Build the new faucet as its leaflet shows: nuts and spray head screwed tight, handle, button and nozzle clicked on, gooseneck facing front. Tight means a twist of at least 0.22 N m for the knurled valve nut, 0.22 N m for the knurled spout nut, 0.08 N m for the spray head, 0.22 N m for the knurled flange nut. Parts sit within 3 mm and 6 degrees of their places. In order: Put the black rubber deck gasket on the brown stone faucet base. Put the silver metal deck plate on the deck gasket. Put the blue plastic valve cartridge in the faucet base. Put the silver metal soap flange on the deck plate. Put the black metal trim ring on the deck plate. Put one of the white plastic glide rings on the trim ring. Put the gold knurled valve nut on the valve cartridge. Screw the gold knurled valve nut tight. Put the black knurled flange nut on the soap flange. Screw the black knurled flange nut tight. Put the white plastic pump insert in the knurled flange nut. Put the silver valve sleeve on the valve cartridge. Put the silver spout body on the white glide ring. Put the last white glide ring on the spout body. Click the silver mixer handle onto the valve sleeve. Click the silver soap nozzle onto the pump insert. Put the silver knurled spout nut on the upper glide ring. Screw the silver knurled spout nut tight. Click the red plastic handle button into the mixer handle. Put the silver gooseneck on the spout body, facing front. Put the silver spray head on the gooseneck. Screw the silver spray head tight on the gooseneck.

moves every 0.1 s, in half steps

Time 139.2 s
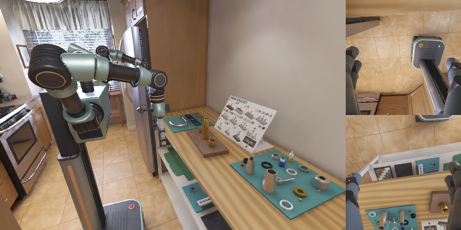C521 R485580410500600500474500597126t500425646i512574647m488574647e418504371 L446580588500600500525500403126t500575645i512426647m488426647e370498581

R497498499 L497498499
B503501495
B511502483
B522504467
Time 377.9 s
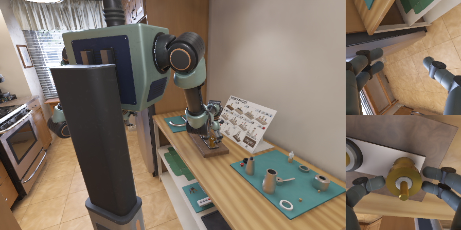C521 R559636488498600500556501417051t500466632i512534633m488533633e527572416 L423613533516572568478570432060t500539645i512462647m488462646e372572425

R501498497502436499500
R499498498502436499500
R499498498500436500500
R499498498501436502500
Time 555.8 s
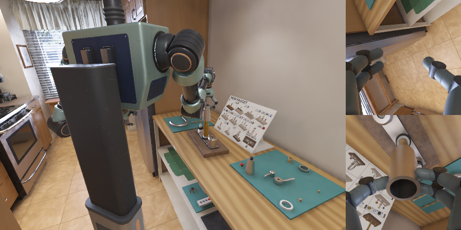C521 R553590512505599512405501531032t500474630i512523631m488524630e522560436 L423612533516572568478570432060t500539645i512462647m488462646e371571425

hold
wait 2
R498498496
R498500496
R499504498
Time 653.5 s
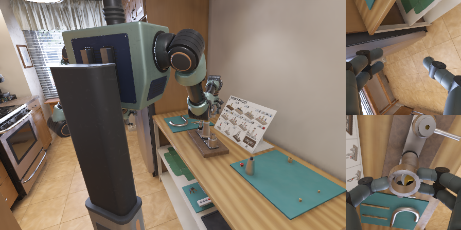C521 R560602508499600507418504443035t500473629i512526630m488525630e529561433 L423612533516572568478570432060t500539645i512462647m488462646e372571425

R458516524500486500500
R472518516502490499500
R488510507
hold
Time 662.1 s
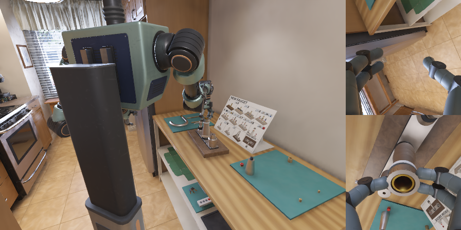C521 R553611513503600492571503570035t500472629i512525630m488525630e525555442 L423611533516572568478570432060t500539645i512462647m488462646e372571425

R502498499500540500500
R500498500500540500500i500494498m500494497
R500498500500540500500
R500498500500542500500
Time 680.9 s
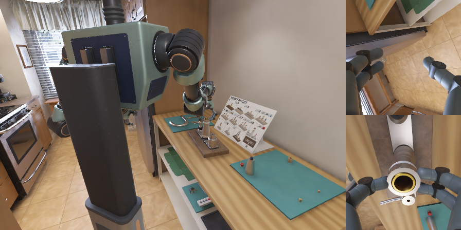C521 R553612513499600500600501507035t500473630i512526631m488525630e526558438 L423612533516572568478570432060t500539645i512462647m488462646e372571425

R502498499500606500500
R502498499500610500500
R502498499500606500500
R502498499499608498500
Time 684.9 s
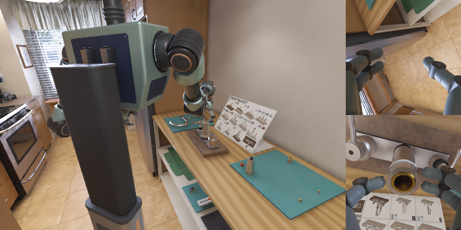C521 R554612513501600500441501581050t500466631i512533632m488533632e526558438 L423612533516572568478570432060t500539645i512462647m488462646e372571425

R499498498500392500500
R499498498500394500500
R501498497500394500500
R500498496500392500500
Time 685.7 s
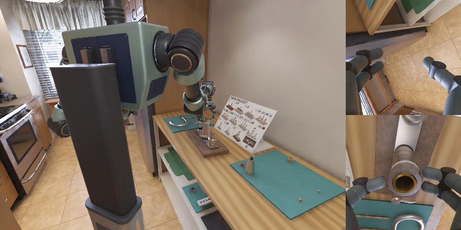C521 R554612513500600500417500445050t500466631i512533632m488533632e526558439 L423612533516572568478570432060t500539645i512462647m488462646e372571425

R500498496500436500500
R501498497500474500500
hold
hold
Rt500504499i500496499m500496499
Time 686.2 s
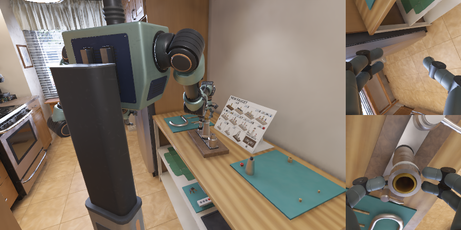C521 R554612513500600500429500429050t500466631i512533632m488533632e526558439 L423612533516572568478570432060t500539645i512462647m488462646e372571425

Rt500505499i500495499m500495499
hold
Rt500503499i500495499m500495499
Rt500507500i500495500m500495500
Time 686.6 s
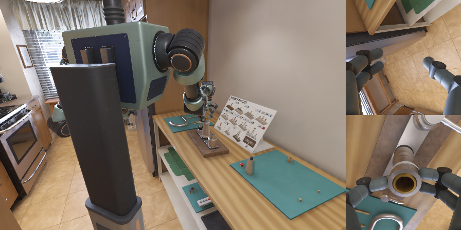C521 R554612513500600500429500430039t500471629i512527631m488528631e526558439 L423612533516572568478570432060t500539645i512462647m488462646e372571425

Rt500506500i500495500m500495500
Rt500499500i500499500m500499500
Rt500502498i500497498m500497498
Rt500505497i500495497m500494497
Rt500508497i500494497m500493497
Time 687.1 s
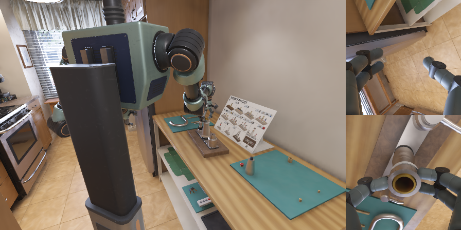C521 R554612513500600500429500430037t500473629i512526630m488527631e526558438 L423612533516572568478570432060t500539645i512462647m488462646e372571425

R499498498500506500500
R499496498500542500500t500508497i500494498
R499496498500582500500
R499498498500604500500m500493498
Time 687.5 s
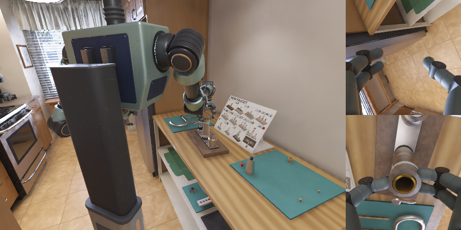C521 R554612513500600500407500462036t500473629i512526630m488526630e526558439 L423612533516572568478570432060t500539645i512462647m488462646e372571425

R499498498500606500500
R500498500500606500500
R500498500500606500500
R500498500502608499500
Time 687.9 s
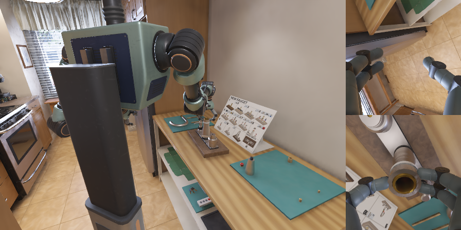C521 R554612512500600500407500536035t500473629i512526630m488526630e526558439 L423611533516572568478570432060t500539645i512462647m488462646e372571425

R502498499502608499500
R502498499500608500500
R503498501500608500500
R503498501500606500500
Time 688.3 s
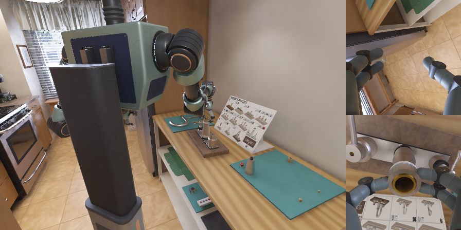C521 R553612513500600500458500591036t500473629i512525630m488526630e526558438 L423612533516572568478570432060t500539645i512462647m488462646e372571425

R503498501500606500500
R503498501500608500500
R504498500500606500500
R504498500500606500500
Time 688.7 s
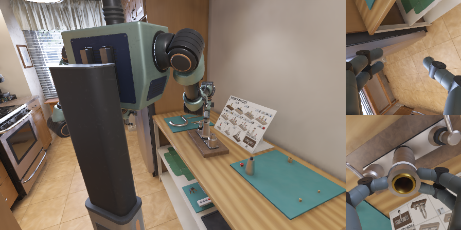C521 R553612513499600499533501594035t500473629i512525630m488526630e526558438 L423612533516572568478570432060t500539645i512462647m488462646e372571425

R504498498500610500500
R504498498499610498500
R504498498499608498500
R504498498502608499500
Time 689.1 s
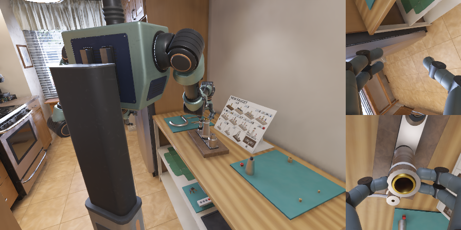C521 R553612513500600499585501553035t500473629i512525630m488526630e526558438 L423612533516572568478570432060t500539645i512462647m488462646e372571425

R504498498502610499500
R503498497500608500500
R503498497500606500500
R503498497500608500500
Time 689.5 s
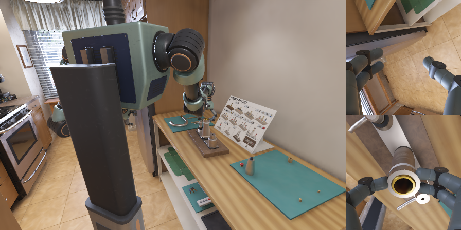C521 R554612513500600500595500469035t500473629i512524630m488526631e526558438 L423612533516572568478570432060t500539645i512462647m488462646e372571425

R502498495500604500500
R500498496500468500500
R498498496
hold
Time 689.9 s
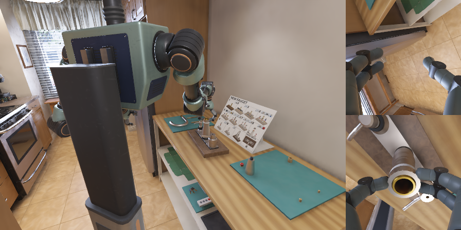C521 R554612514500600500596500471035t500473629i512524630m488526631e526558438 L423612533516572568478570432060t500539645i512462647m488462646e371571425

hold
hold
R501498493500502500500
R501498493500504500500i500497499
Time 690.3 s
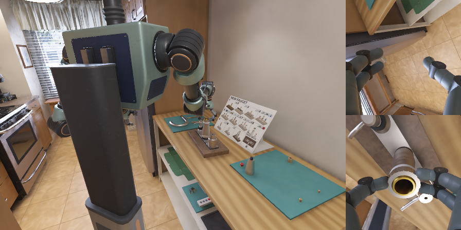C521 R554612514500600500595500470035t500473629i512524630m488526631e526558438 L423612533516572568478570432060t500539645i512462647m488462646e371571425

R501498493500506500500
R501498493500506500500
R500500494500508500500
R500500494500508500500
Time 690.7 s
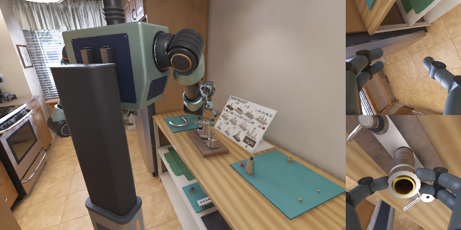C521 R554612514500600500594500466035t500473629i512524630m488526631e526558438 L423612533516572568478570432060t500539645i512462647m488462646e371571425

hold
hold
hold
R500498494500504500500t500512495i500494499m500490496
R500498494500506500500t500513494i500493498m500489495
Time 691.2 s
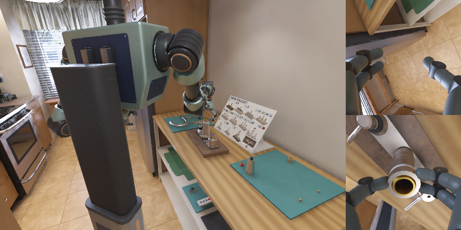C521 R554612514500600500593500463035t500473629i512524630m488526631e525558438 L423612533516572568478570432060t500539645i512462647m488462646e371571425

R500498494500508500500t500514493i500492498m500487495
R500498494500510500500
R500498494500510500500t500514493
R500498494501508502500
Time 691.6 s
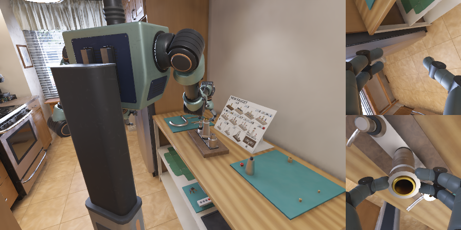C521 R554612514500600501591500458034t500473629i512523630m488526631e525558438 L423612533516572568478570432060t500539645i512462647m488462646e371571425

R500498494501508502500
hold
hold
R499498492498504501500
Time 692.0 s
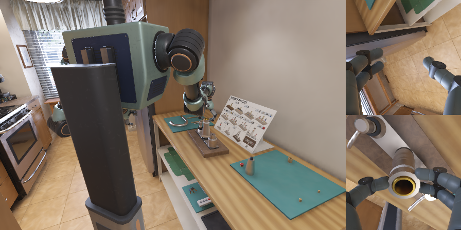C521 R554612514500600501590501456034t500473629i512523630m488526631e526558438 L423612533516572568478570432060t500539645i512462647m488462646e371571425

R499498492500506500500
R499498492500506500500
hold
R499498492498506501500
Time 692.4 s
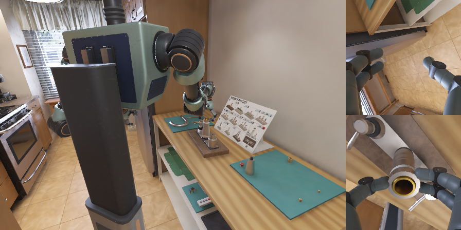C521 R554612514500600501589500454034t500473629i512523630m488526631e525558438 L423612533516572568478570432060t500539645i512462647m488462646e371571425

hold
R497498493500506500500
hold
hold
R497498493498504501500
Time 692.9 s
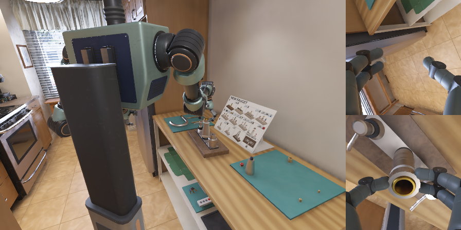C521 R554612514500600501588500452034t500474629i512523630m488526631e525558438 L423612533516572568478570432060t500539645i512462647m488462646e371571425

R497498493498506501500
R497498493501506502500
R496498491501506502500
R496498491500506500500
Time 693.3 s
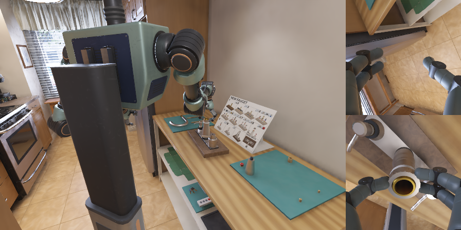C521 R554612514500600501587501450034t500474629i512523630m488526631e526558438 L423612533516572568478570432060t500539645i512462647m488462646e371571425

hold
hold
R496500491501498502500
R496500491499494503500t500511495i500495498m500490496
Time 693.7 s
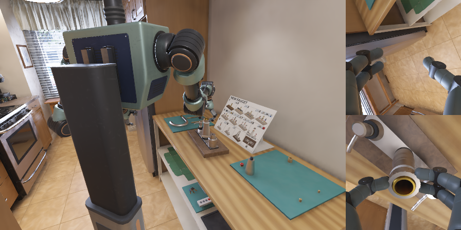C521 R554612514500600501586500449034t500474629i512523630m488526631e525558438 L423612533516572568478570432060t500539645i512462647m488462646e371571425

R496500491498494501500t500504499i500498500m500496499
Rt500499500i500501500m500501500
Rt500498500i500502500m500502500
Rt500497500i500504500m500503500
